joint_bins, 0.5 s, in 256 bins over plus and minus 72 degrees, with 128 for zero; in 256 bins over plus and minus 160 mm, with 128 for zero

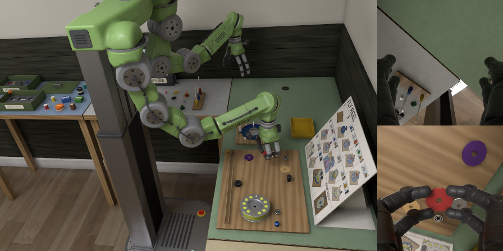R joints -21 13 18 77 127 139 31, 511 -32 54, 1 -1 -100, -45 89 -1, 18, tips 18 -19 131, 18 16 131, -18 15 131, -18 -17 131. L joints 49 -27 90 52 116 153 -158, 333 485 179, 0 0 -100, 70 -71 0, 126, tips 18 74 147, 18 -74 147, -18 -74 147, -18 74 147. Torso joints 746. Base. Camera 538 -1178 1041, -24 78 -58, 97 21 -12

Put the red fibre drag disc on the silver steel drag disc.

103 136 126 123 125 132 151 6 128 128 128 128 128 128 128 128 128 128 128 128 128 128 128 128 128 128 128 255 128 128 128 128 128 128 128 128 128 128 128 128 128 128 128 128
